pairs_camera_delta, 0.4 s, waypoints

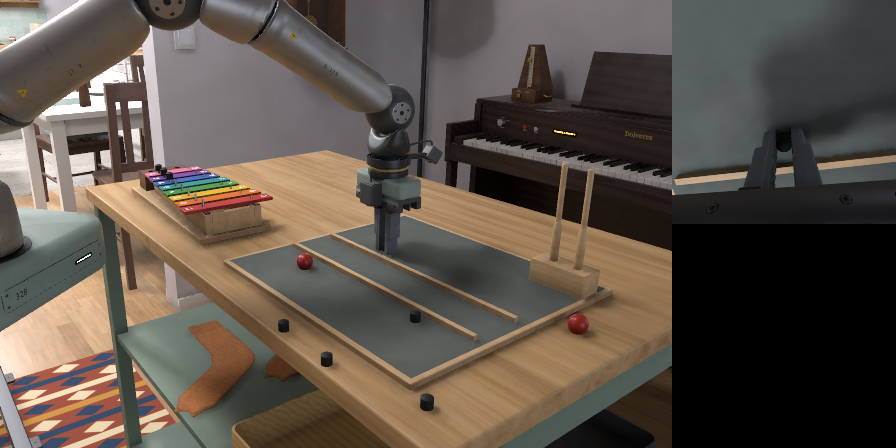R 84 34 1019, 0 94 33, 56 27 -78, 13. Base. Camera 1186, 0 -95 -32

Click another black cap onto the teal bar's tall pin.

position x=-13 y=-33 z=-3 rotation rx=-0.3 ry=+0.6 rz=+0.2 grip=-13 | base forward=+0 left=+0 turn_left=+0.0
